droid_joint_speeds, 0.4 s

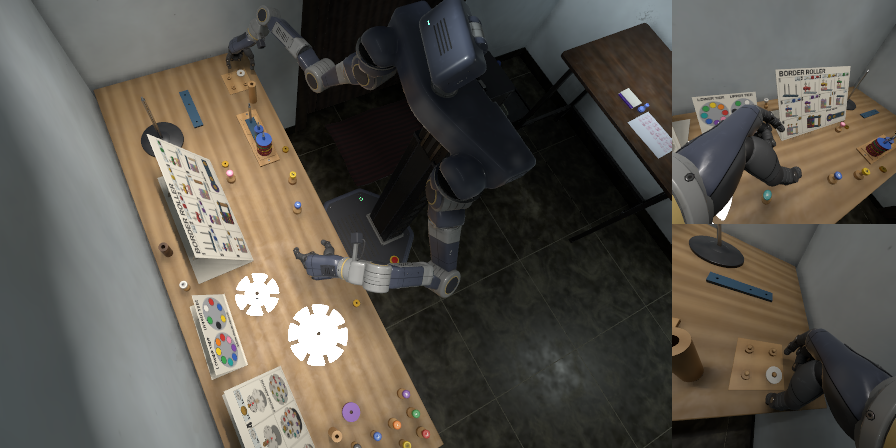R joints 75 44 2 44 35 -74 -56, 329 -689 50, 7 16 -99, 92 -39 0, 47, tips 15 4 124, 15 89 125, 6 43 74, -9 40 66, -21 39 59. L joints 73 39 -63 114 75 -78 27, 439 153 278, -10 -70 -70, -99 14 0, 43, tips 15 -7 124, 16 -86 125, 6 -43 74, -10 -40 66, -21 -39 59. Torso joints 651. Base. Camera 656 430 1393, -26 -26 -93, -89 44 13

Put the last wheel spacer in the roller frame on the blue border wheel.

[0.00, 0.01, 0.02, -0.09, 0.03, 0.07, -0.06, 0.59, 0.000, 0.019, 0.000, 0.000, -0.020, 0.000, 0.000, 0.000, 0.000, 0.000, 0.000, 0.000, 0.000, 0.000, 0.000, 0.00, 0.00, 0.00, 0.00, 0.00, 0.00, 0.00, 0.55, 0.000, 0.000, 0.000, 0.000, 0.000, 0.000, 0.000, 0.000, 0.000, 0.000, 0.000, 0.000, 0.000, 0.000, 0.000, 0.000, 0.000, 0.000, 0.000]
